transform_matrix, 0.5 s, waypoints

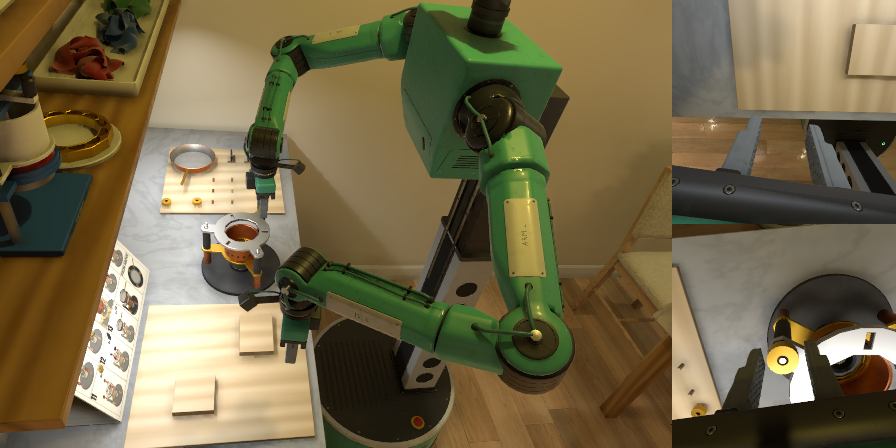R 481 -71 154, -1 0 -100, -9 100 0, 38. L 445 409 201, 0 0 -100, -17 -99 0, 42. Base. Camera 562 965 1015, -21 -73 -65, -98 15 14
right matrix: -0.996 -0.088 -0.009 0.481 -0.088 0.996 -0.003 -0.071 0.009 -0.002 -1.000 0.154; gripper: 0.038
left matrix: 0.986 -0.168 0.000 0.445 -0.168 -0.986 0.004 0.409 -0.001 -0.004 -1.000 0.201; gripper: 0.042
base: 0.000 0.000 0.000

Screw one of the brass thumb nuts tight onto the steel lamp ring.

right matrix: -0.577 -0.817 -0.006 0.482 -0.817 0.577 -0.002 -0.072 0.005 0.004 -1.000 0.154
left matrix: 0.986 -0.168 0.000 0.445 -0.168 -0.986 0.005 0.409 -0.001 -0.005 -1.000 0.201
